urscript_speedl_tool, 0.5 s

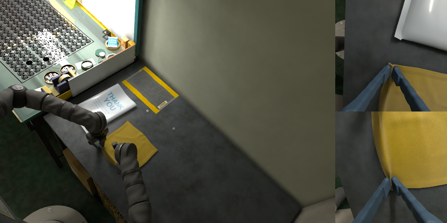R -23 1256 411, 0 100 0, 69 0 73, 3. L -166 1256 546, 0 100 0, 69 0 73, 4. Camera 1272, 12 84 52, 99 -15 0

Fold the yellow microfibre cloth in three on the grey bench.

speedl(in_tool([0.001, -0.061, -0.047, 0.00, 0.00, 0.00]), a=5) # right
rq_move(252) # right
speedl(in_tool([0.001, -0.061, -0.046, 0.02, 0.00, 0.00]), a=5) # left
rq_move(255) # left
